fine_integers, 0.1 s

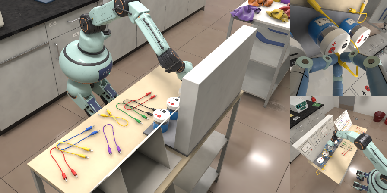R 632 -66 133, 32 66 -68, 27 62 73, 8, tips 0 -10 143, 12 5 144, -12 5 144. Base. Camera 1004 -1303 984, -37 70 -61, 88 48 2
63232,-6598,13300,5759,26577,11513,788,0,-1006,14322,1197,490,14430,-1197,460,14446,0,0,0

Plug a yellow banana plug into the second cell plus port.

63209,-6594,13034,5762,26579,11512,0,0,-996,14319,628,425,14199,-619,391,14205,-7,2,0
